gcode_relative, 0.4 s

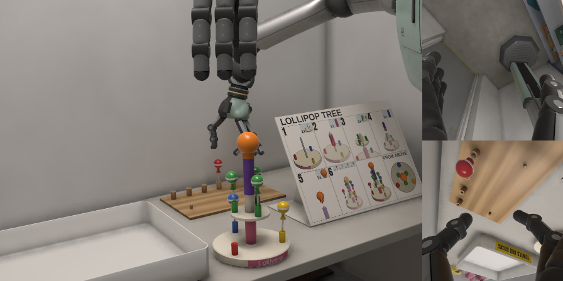R 537 -567 159, 24 17 -96, -92 35 -17, 55, tips 0 -37 145, 23 103 129, 0 36 146, -23 101 131. L 390 400 507, 0 0 -100, 0 -100 0, 126, tips 0 76 145, 23 -74 147, 0 -74 147, -23 -74 147. Base. Camera 315 1023 562, 16 -96 -23, -99 -15 -4

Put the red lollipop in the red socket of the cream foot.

T1 G91 G1 X19.9 Y-57.5 Z-24.4 A-0.6 B-0.2 C0.6 S55.4
T2 G91 G1 X-0.1 Y-0.3 Z0.1
